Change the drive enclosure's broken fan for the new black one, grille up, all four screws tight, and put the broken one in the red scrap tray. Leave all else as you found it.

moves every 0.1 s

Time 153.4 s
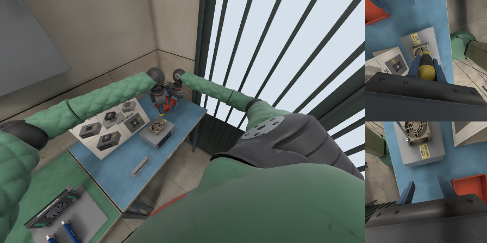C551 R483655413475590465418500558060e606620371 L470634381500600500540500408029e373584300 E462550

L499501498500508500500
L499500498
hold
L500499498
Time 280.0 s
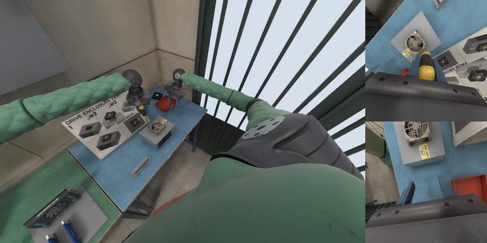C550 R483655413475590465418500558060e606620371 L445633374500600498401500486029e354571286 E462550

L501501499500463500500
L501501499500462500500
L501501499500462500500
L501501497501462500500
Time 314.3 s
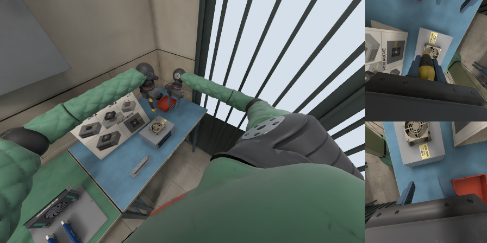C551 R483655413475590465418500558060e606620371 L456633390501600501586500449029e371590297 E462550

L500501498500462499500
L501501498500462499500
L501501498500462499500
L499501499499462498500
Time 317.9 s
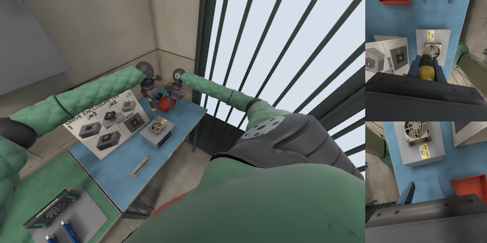C551 R483655413475590465418500558060e606620371 L457631390502600501559499419029e369579297 E462550

L501497498500553500500
L500498498500554500500
L500498497501554500500e503491504
L500498496501553500500
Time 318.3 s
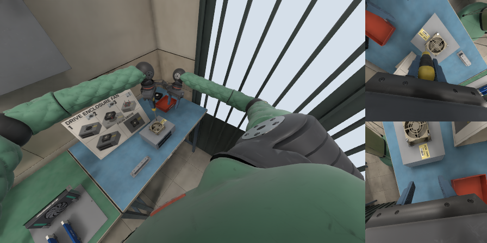C551 R483655413475590465418500558060e606620370 L457631389502600500484500401029e368575298 E462550

L499498498500552500500
L499499498500553500500
L499498497501552500500e502493503
L499498497501552500500
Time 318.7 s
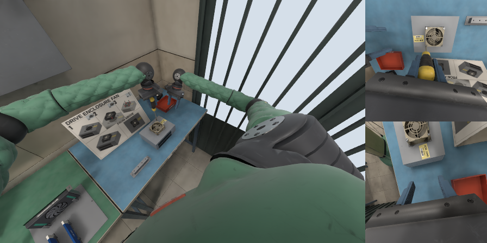C551 R483655413475590465418500558060e606620370 L456632388501600499419500441029e367572298 E462550

L498498498500553500500
L498497499500553500500
L499497499500546500500e503495504
L498498498501536499500
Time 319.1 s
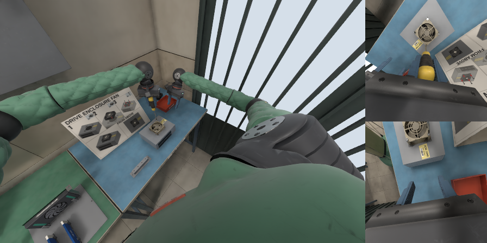C551 R483654413475590465419500558060e606619371 L455630389500600499400500508029e367567298 E462550

L498499499500523499500
L499497499500510500500
hold
hold
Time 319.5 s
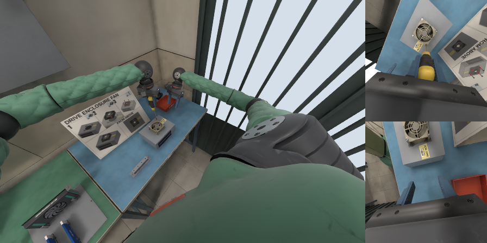C551 R483654413475590465418500558060e606619371 L455630389500600499403500522029e366566298 E462550

hold
L499500498
L499501498
L499503498
L500505498
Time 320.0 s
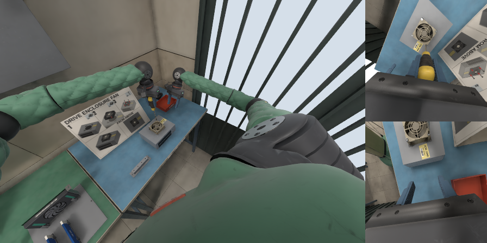C551 R483654413475590465418500558060e606619371 L455631389500600499402500522029e366567298 E462550

L500505498
L500503499
hold
L500502499
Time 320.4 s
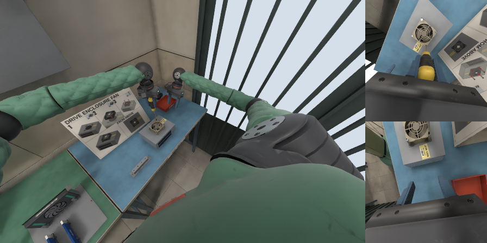C550 R483654413475590465418500558060e606620371 L455632389500600498402500522029e366567299 E462550

L501502498501494500500
L501502498501484500500
L501502498501474500500
L500502498501467499500
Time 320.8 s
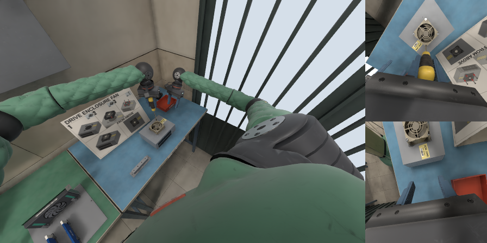C551 R483654413475590465418500558060e606620371 L455632389500600498400500501029e367568299 E462550

L500502498501463499500
L501501499500462500500
L501501499500462500500
L502502499500462500500
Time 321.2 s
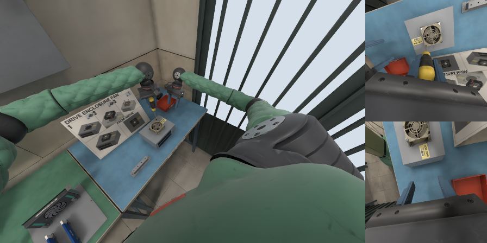C551 R483654413475590465418500558060e606620371 L456632389501600498414500449029e367572298 E462550

L501502498501462500500
L501501498501462500500
L500501499500462499500
L500502499500462499500
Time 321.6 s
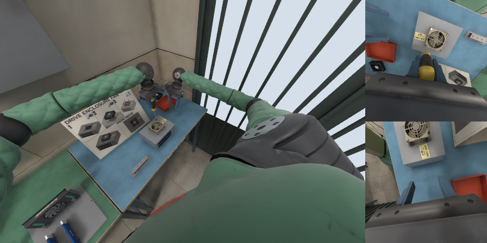C551 R483654413475590465418500558060e606620371 L456632389501600499454500411029e368575298 E462550

L501502499500462500500
L501502499500462500500
L500501499500462499500
L500501499500462499500
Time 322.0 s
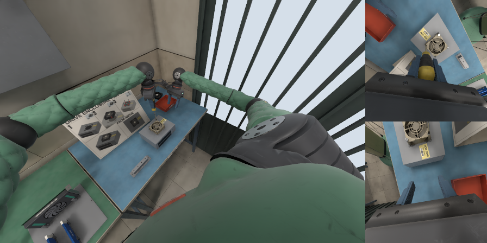C551 R483654413475590465418500558060e606620371 L456632389501600500508500400029e369579298 E462550

L500502499500462499500
L500502499500462499500
L500501499500462499500
L500501499500462499500
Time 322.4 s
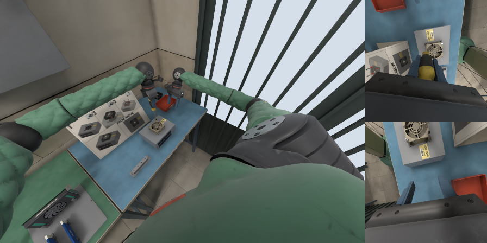C551 R483654413475590465418500558060e606620371 L456632390502600500559499420029e370584297 E462550

L500502499500462499500
L500502499500462499500
L500501499500462499500
L500501498500461499500
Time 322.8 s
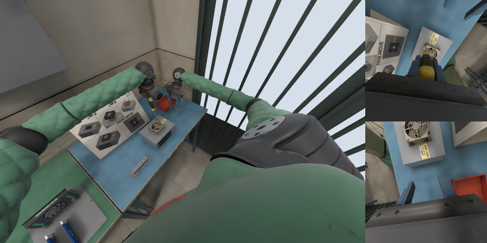C551 R483654413475590465418500558060e606620371 L456632391501600501593499464029e371589297 E462550

L500502498500462499500
L500502499500463499500
L500501498500463499500
L500501499500461499500
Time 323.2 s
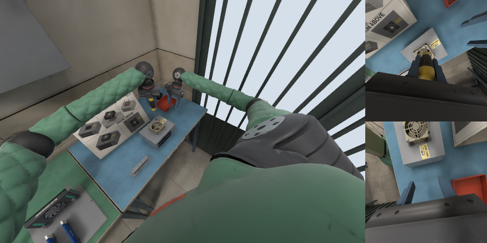C551 R483654413475590465418500558060e606620371 L455632391500600501598500518029e373595296 E462550

L500501499500462499500
L500502497501461499500
L500502497501462499500
L500501497501462499500
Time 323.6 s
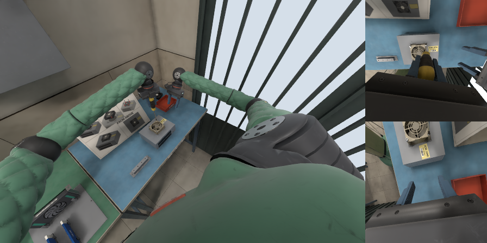C551 R483654413475590465418500558060e606620371 L455632391499600501574500568029e376601295 E462550

L499501499500462498500
L499501499500464498500
L501502497501469499500
L501502498501478499500
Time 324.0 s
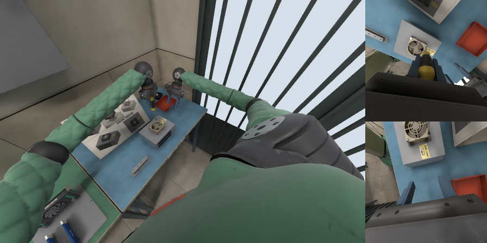C551 R483654413475590465418500558060e606620371 L454632391498600500531500595029e379607294 E462550

L501502498501489499500
hold
hold
hold
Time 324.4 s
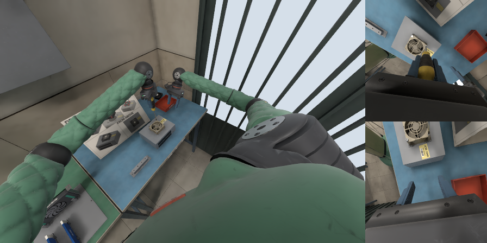C550 R483654413475590465418500558060e606620371 L454632391498600500522500598029e379609294 E462550

L500497498e501495503
L501496499e498490504
L501494499e497487505
L501493498501502499500e496484505
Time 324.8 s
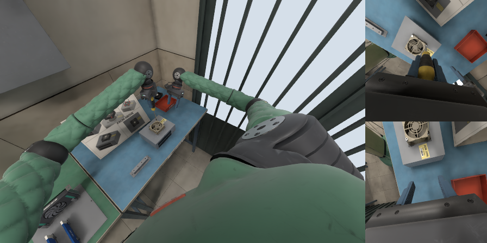C551 R483654413475590465418500558060e606620371 L454631390499600500522501598029e378605294 E462550

L501494499501511499500e490473506
L501496498501523500500e490470507
L500498499500536500500
L500498499500547500500
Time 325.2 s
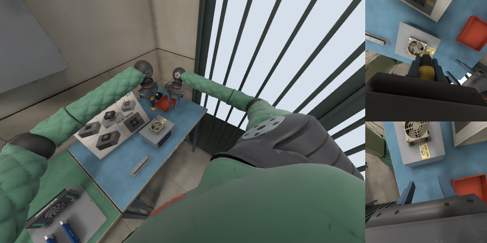C551 R483653413475590465419500558060e606619371 L455630391499600501552499586029e373595296 E462550

L500498499500552499500e499484506
L501498498501553500500
L502498499500553500500
L502498499500553500500e502486506
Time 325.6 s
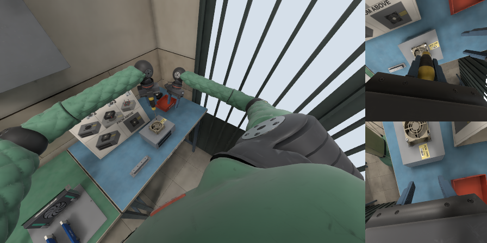C551 R483653413475590465418500558060e606619371 L456630391500600501597499524029e371588297 E462550

L502497498500552500500
L501498497501552500500
L501498496501553500500
L500499497500553500500e502488504
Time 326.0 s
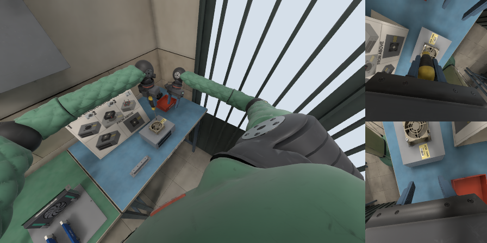C551 R483653413475590465418500558060e606619371 L457630390502600501586499449029e369583297 E462550

L500498498500552500500
L500497498500552500500
L501499497500553500500
L500498496501553500500e501490504
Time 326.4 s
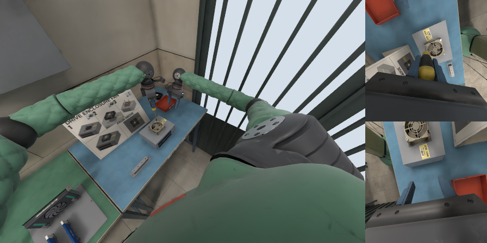C551 R483654413475590465418500558060e606620371 L457631389502600499525499403029e369578298 E462550

L499498496501553500500
L499497498500554500500
L499497498500552500500
L498498497501553500500e502493503
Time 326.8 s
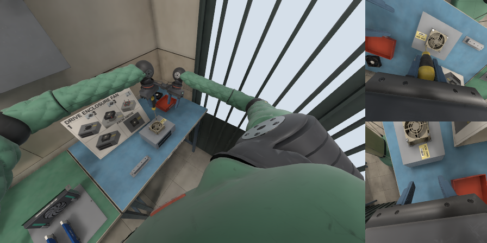C551 R483653413475590465418500558060e606619371 L456630389501600499450499414029e368573298 E462550

L498499497501553500500
L499498498500553500500
L499498498500552500500e504495504
L499498499500551500500
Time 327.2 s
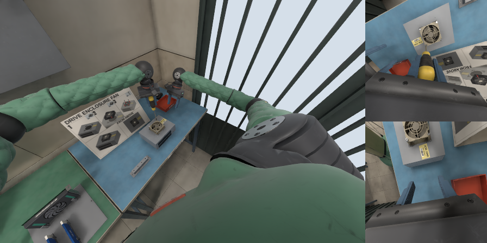C551 R483654413475590465418500558060e606619371 L456630388500600498403500475029e367570298 E462550

L499498499500542500500
L498498499500531499500
L498498497501517499500
hold
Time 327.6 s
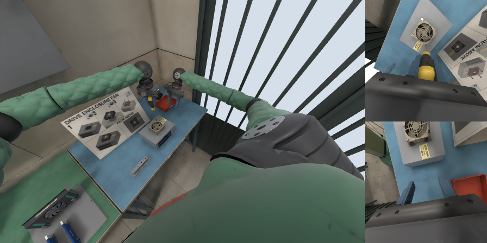C551 R483654413475590465418500558060e606620371 L454630388500600499402500522029e366569297 E462550

hold
hold
hold
hold
L500499499
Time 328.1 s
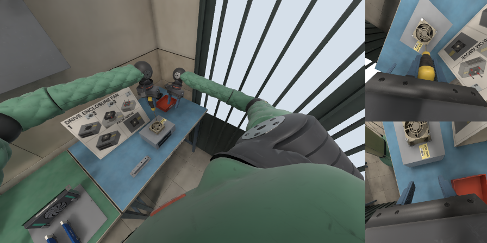C551 R483654413475590465418500558060e606620371 L455630388500600499402500522029e366569297 E462550

L500501499
L500503498
L500504498
L501504499500500500500
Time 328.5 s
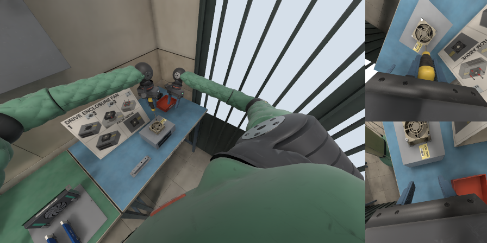C551 R483654413475590465418500558060e606620371 L455632389500600498402500522029e366570298 E462550

hold
hold
L500502499
L500502499501495499500
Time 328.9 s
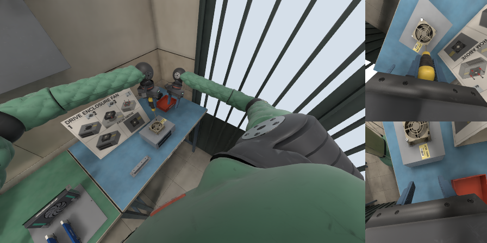C550 R483654413475590465418500558060e606620371 L455632389499600498402500521029e367569299 E462550

L500502498501485499500
L500501498501475499500
L501501498501468499500
L502501498501464500500
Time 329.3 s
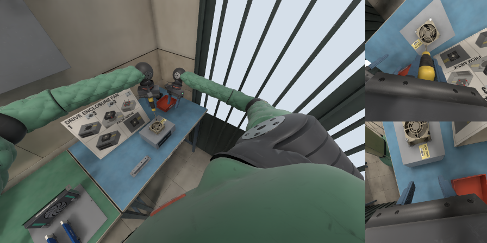C551 R483654413475590465418500558060e606620371 L455632389500600498401500483029e367572298 E462550

L502501498501462500500
L501502500500461499500
L501502500500462499500
L501502498501462499500
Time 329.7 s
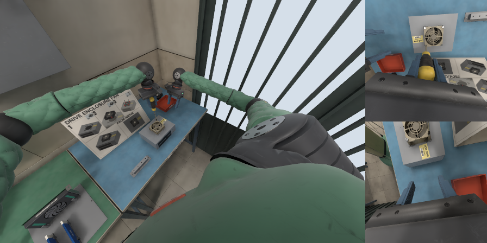C551 R483654413475590465418500558060e606620371 L456632389500600498426499433029e368575298 E462550

L500501498501462499500
L501501498501462499500
L500502499500462499500
L500502499500462499500
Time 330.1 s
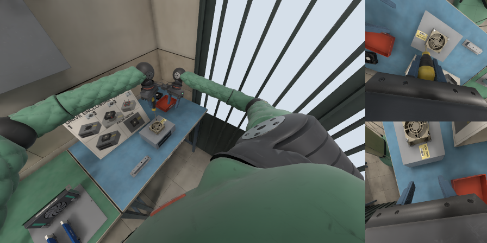C551 R483654413475590465418500558060e606620371 L456632389501600499472499404029e369579298 E462550

L500501499500462499500
L502502499500462500500
L500502499500462499500
L500501499500462499500
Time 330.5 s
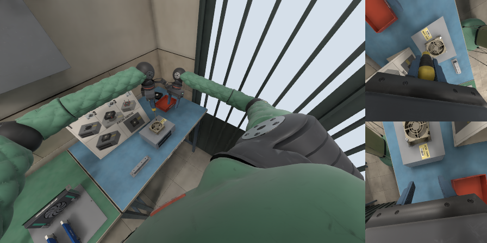C551 R483654413475590465418500558060e606620371 L456632390501600500527499404029e370583298 E462550

L500502499500461499500
L500502499500462499500
L500501499500463499500
L500501499500462499500
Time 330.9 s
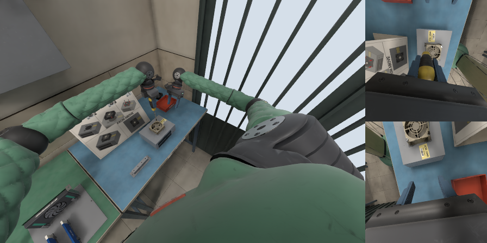C551 R483654413475590465418500558060e606620371 L456632391501600500574500433029e371588297 E462550

L500502499500462499500
L500502499500463499500
L500502497501461499500
L500501497501462499500
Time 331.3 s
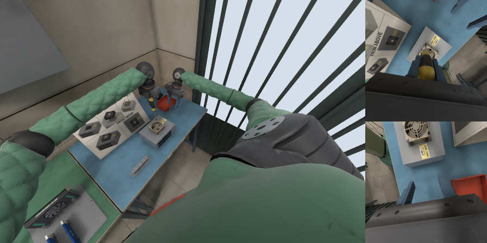C551 R483654413475590465418500558060e606620371 L456632391500600502598501482029e373594297 E462550

L499502499500462498500
L500501499500462498500
L499502499500463498500
L499502499500462498500
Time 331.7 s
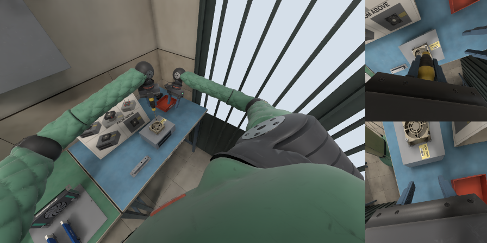C551 R483654413475590465418500558060e606620371 L455632391499600501593500536029e376600296 E462550

L501501497501462499500
L501501497501461499500
L500502497501461498500
L500502498501462498500
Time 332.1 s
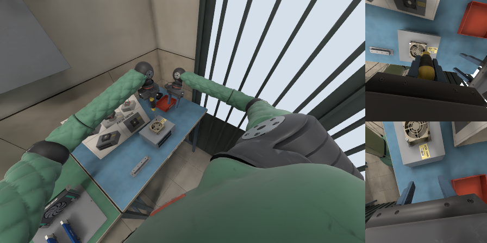C551 R483654413475590465418500558060e606620371 L455632391498600501559500580029e379606295 E462550

L500501497501464498500
L500501498501469498500
L500501499500477498500
L500501500500488498500
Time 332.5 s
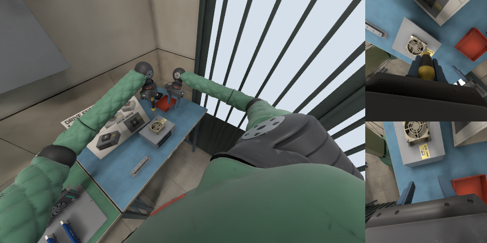C551 R483654413475590465418500558060e606620371 L454632391498600500524501597029e382612294 E462550

hold
hold
L502501497502500499500
hold
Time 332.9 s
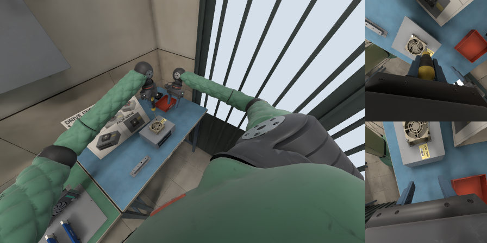C551 R483654413475590465418500558060e606620371 L454632390498600500522500597029e383613294 E462550

L501501498
L501498499500500500500
L500497500500500499500e499493503
L500495499501500498500e495490503
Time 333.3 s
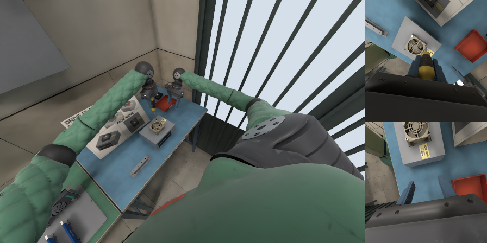C551 R483654413475590465418500558060e606620371 L454631391498600499522501597029e382612294 E462550

L500493498e494488503
L501493497502504499500e493482505
L500495498501514499500e487468507
L501497499500526500500e483456509
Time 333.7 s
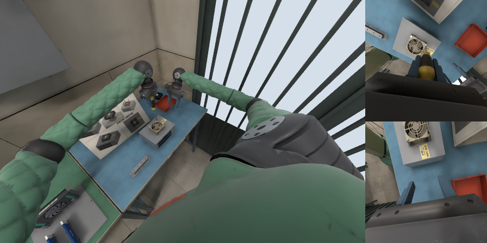C551 R483654413475590465418500558060e606620371 L455630391499600501536499593029e377604294 E462550

L500498500500537500500e488460509
L501498500500545500500
L500498499500550499500
L502498499500552500500e499484506
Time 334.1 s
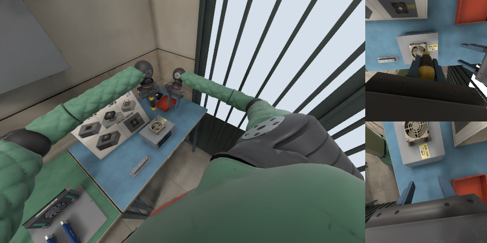C551 R483654413475590465418500558060e606620371 L455630391500600501586499551029e372591296 E462550

L501498497501554500500
L501497497501554500500
L501497498500553500500
L501498498500552500500e503487506
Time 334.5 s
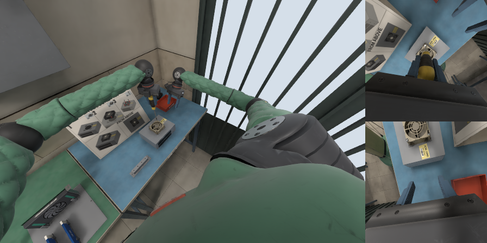C551 R483653413475590465419500558060e606619371 L457629391501600501597499474029e370584297 E462550

L501498498500553500500
L501498497501552500500
L501498496501552500500
L500499497500552500500e502489504
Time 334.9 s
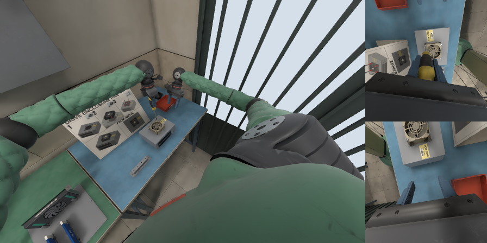C551 R483653413475590465418500558060e606619371 L457630389502600500550499413029e369579298 E462550

L499498498500553500500
L499497497501553500500
L500499496501553500500
L500498498500553500500e503492504
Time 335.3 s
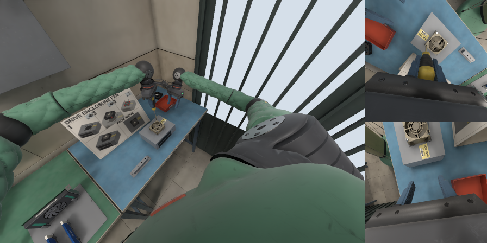C551 R483654413475590465418500558060e606619371 L457630389502600499474500403029e368575298 E462550

L499498498500552500500
L498498497501552500500
L499498496501554500500e502494503
L499497497501553500500
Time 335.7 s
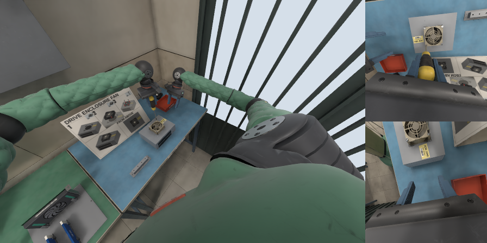C551 R483653413475590465419500558060e606619371 L456629388501600499413500450029e367571298 E462550

L499497499500553500500
L498498499500550500500e505495504
L499499499500540500500
L499498498501529500500
